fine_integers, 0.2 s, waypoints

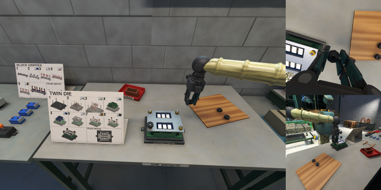R 701 -297 173, 1 -1 -100, -3 -100 1, 30. Base. Camera 136 -2 659, 79 -1 -62, -1 -100 0
70067,-29696,17266,31356,-499,103,3050,0,0,0

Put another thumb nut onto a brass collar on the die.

67446,-25416,17630,30769,6169,-18,1969,60,3,-1
